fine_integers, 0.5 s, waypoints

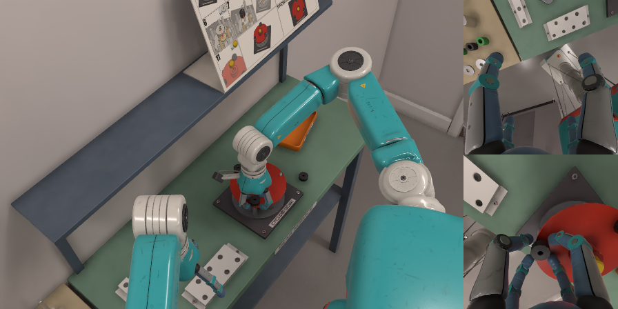R 373 -334 97, -1 1 -100, -46 -89 0, 34, tips 0 -24 123, 23 0 123, 0 24 123, -24 0 123. L 419 17 322, 0 0 -100, 0 -100 0, 126, tips 0 73 123, 73 0 123, 0 -73 123, -73 0 123. Camera 197 328 1100, 21 -61 -77, -96 -27 -5
37253,-33376,9682,-30480,7348,186,3410,0,-2354,12317,2347,0,12340,0,2396,12286,-2378,0,12339,41891,1733,32223,31414,-3,-32,12610,0,7273,12312,7279,0,12309,0,-7278,12309,-7280,0,12308

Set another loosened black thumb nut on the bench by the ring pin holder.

37230,-33392,9701,-26037,17541,184,3423,0,-2362,12316,2359,0,12335,0,2323,12282,-2364,0,12341,41930,1648,32261,31413,-33,-38,12610,0,7273,12311,7279,0,12308,0,-7278,12309,-7280,0,12308
